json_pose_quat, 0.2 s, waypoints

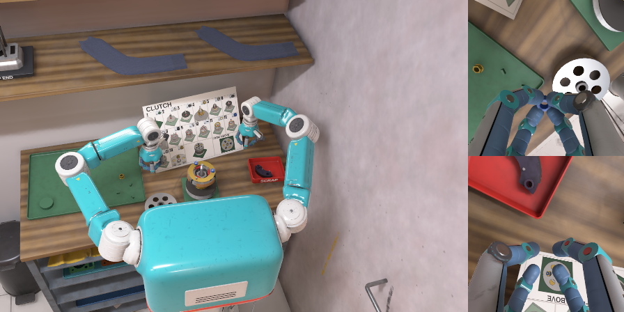R 576 -269 127, 0 1 -100, 34 94 1, 24, tips 0 -19 123, 19 0 123, 0 19 123, -19 0 123. L 452 144 180, 0 0 -100, -3 -100 0, 10, tips 0 10 122, 13 0 122, 0 -13 122, -10 0 122. Base. Camera -672 176 1555, 63 -20 -75, -21 -97 9
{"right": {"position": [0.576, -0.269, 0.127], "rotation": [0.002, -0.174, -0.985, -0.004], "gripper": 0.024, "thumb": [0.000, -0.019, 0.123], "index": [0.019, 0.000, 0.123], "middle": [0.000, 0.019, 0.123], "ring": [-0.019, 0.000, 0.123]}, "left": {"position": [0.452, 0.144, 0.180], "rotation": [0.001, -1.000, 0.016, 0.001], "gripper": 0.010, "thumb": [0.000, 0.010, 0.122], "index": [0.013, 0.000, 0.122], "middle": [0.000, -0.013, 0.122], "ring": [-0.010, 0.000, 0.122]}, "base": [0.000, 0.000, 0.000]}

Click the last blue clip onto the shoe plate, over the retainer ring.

{"right": {"gripper": 0.025, "thumb": [0.000, -0.018, 0.123], "index": [0.018, 0.000, 0.123]}, "left": {"position": [0.437, 0.093, 0.195], "rotation": [0.001, -1.000, -0.011, 0.001], "gripper": 0.000, "thumb": [0.000, -0.003, 0.114], "index": [-0.011, -0.002, 0.107], "middle": [0.002, 0.010, 0.107], "ring": [0.009, -0.002, 0.110]}}
